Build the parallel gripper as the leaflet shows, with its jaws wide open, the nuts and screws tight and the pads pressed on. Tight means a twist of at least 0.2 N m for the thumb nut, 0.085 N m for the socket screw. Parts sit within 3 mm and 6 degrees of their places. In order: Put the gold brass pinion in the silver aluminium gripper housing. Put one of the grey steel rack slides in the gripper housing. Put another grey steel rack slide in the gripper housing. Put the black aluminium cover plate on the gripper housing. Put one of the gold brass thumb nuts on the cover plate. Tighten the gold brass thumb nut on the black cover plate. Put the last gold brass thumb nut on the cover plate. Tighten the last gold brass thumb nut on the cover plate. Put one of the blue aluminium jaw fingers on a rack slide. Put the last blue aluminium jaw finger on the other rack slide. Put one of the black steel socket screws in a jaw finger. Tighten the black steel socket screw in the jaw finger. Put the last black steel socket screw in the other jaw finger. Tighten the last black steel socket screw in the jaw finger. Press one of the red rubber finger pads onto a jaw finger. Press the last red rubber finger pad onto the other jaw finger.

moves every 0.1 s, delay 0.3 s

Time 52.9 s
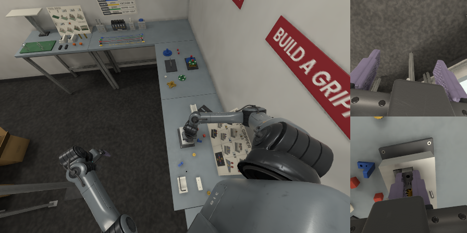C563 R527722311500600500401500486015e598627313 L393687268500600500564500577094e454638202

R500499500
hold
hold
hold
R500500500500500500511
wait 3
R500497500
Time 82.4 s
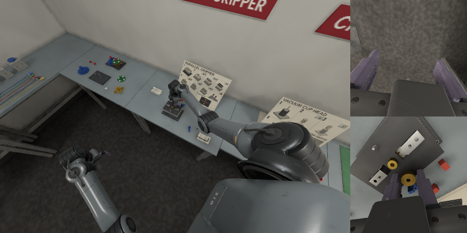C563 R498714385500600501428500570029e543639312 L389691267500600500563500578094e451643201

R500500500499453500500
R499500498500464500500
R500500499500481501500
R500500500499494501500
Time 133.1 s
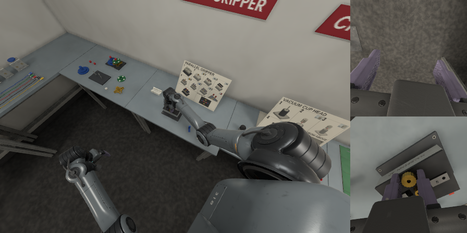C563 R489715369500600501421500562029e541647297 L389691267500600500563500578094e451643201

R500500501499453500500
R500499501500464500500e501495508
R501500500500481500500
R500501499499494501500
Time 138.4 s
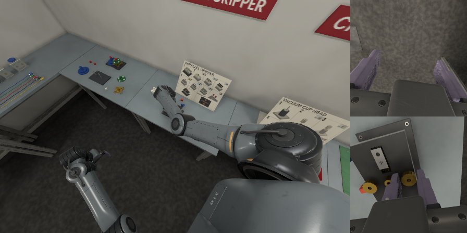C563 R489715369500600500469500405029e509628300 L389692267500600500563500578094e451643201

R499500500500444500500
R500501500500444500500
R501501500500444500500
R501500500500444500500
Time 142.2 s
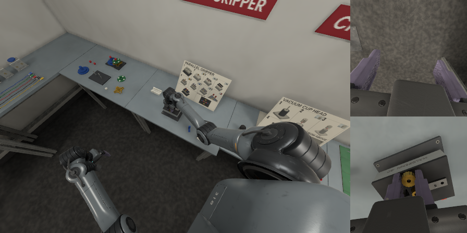C563 R490715370500600500439500579023e541647296 L389692267500600500563500578094e451643201

R499500501500557501500e487497497
R499500501500556501500
R499500501500556501500
R499500501500557501500
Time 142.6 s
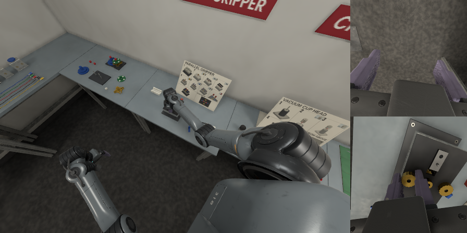C563 R490715370500600500520500598023e537647294 L389692267500600500563500578094e451643201

R499500501500557500500
R499500501500557501500
R499500501500556501500
R499500501500556501500
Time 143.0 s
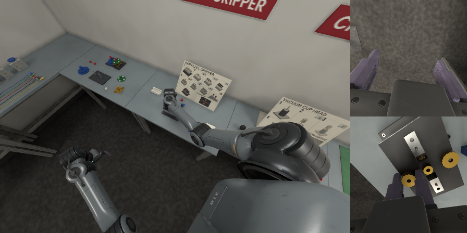C563 R490715369500600500587500549023e531645295 L389692267500600500563500578094e451643201

R499500501500557501500
R500500501500557500500
R500500501500557500500
R500500501501557500500
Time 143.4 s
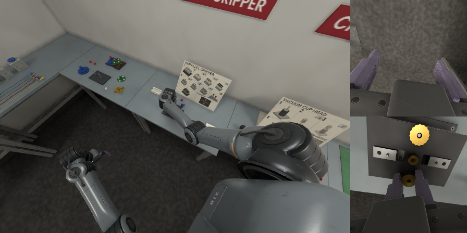C563 R489715369500600500594500466023e522640296 L389692267500600500563500578094e451643201

R500500501501556500500
R500500501500556501500
R500500501500556501500
R500500501500556500500
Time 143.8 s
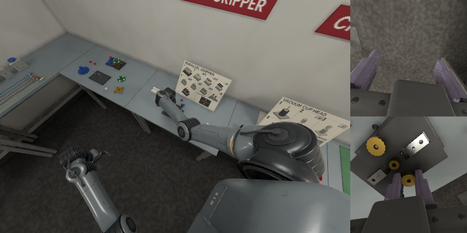C563 R489715369500600500535500406023e514633298 L389692267500600500563500578094e451643201

R500500501500551500500
R500500501500542500500
R500500501500528500510
R500500501500512500506
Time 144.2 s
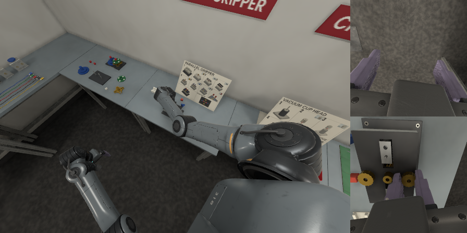C563 R489715369500600500455500411023e509628300 L389692267500600500563500578094e451643201

hold
hold
hold
hold
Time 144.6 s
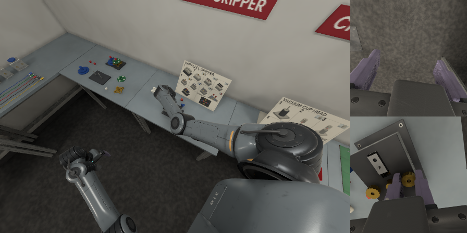C563 R490715370500600500434500425031e508626300 L389692267500600500563500578094e451643201

R499500500500492500500
R499500499500479500500
R500500499500465500500
R500500499500452500500
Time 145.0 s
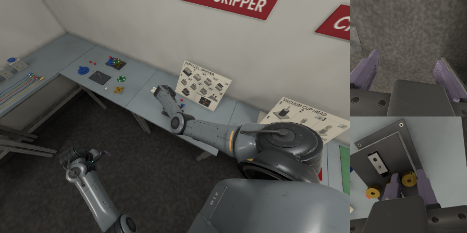C563 R489715370500600500438500422029e508626301 L389692267500600500563500578094e451643201

R500501500500446500500
R500501500500444500500
R501500500500444500500e515515494
R500500500500444500500
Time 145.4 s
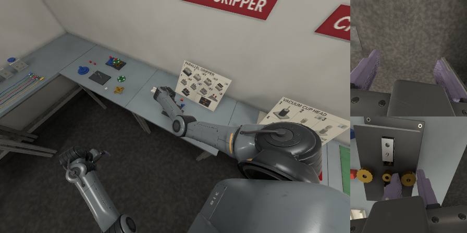C563 R489715370500600500500500400029e511630299 L389692267500600500563500578094e451643201

R501501499500444500500
R500500500500445501500
R500500500500444500500
R500500500500444500500
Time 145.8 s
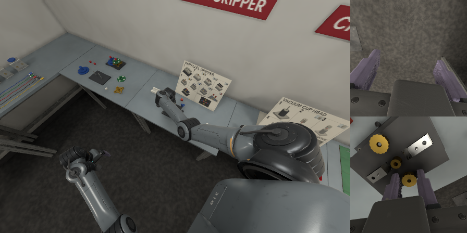C563 R489716369500600500582500443029e518636297 L389692267500600500563500578094e451643201

R500501500500445500500
R500501500500444500500
R500500500500444500500
R500500500500445501500
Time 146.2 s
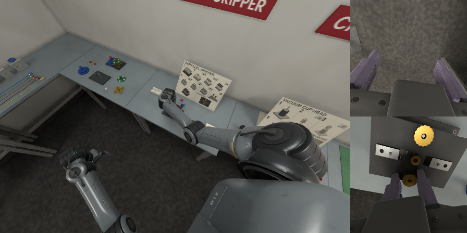C563 R489716369500600500597500525029e526642295 L389692267500600500563500578094e451643201

R500500500500445501500
R500500500500445500500
R500500500500444500500
R500500500500444500500
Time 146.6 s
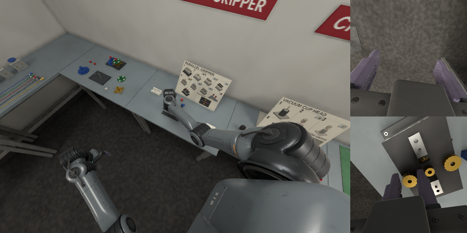C563 R489716369500600500554500584029e534646294 L389692267500600500563500578094e451643201

R500500500500445501500
R500500501500445501500
R500500501500445500500
R500500500500445500500
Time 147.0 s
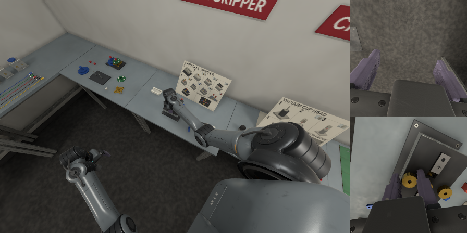C563 R489716369500600500471500596029e539648295 L389692267500600500563500578094e451643201

R500500500500449500500
R501500501500458500500e502498505
R500500500499473500500
R499500499499488500500
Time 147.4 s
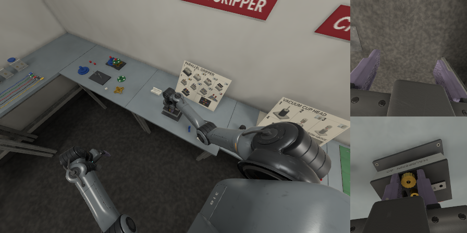C563 R489716370500600501410500543029e542647298 L389692267500600500563500578094e451643201

hold
hold
hold
R500500500500501501471
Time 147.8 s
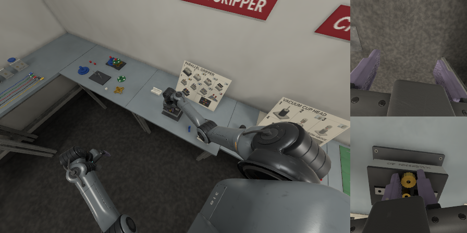C563 R489716370500600500402500519029e542646299 L389692267500600500563500578094e451643201

hold
R500500500500500500500
hold
hold
hold
